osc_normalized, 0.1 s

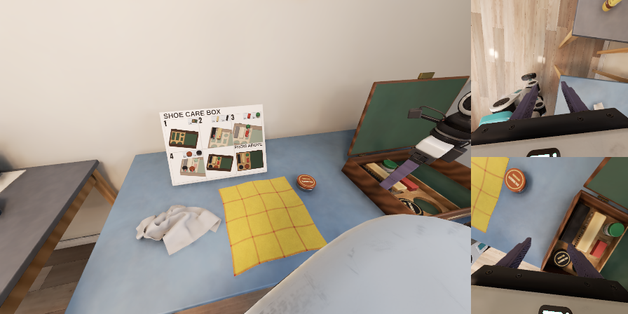R 161 -665 143, 10 1 -99, -6 -100 -2, 95. L 302 314 182, 0 0 -100, 100 -9 0, 61. Base. Head -32 40. Camera 142 -45 524, 65 -41 -64, -53 -85 0

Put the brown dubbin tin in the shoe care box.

[0.076, 0.059, -0.004, 0.000, 0.022, -0.025, -0.55, 0.000, 0.000, 0.000, 0.000, 0.000, 0.000, 0.04, 0.000, 0.000, 0.000, 0.000, 0.000]
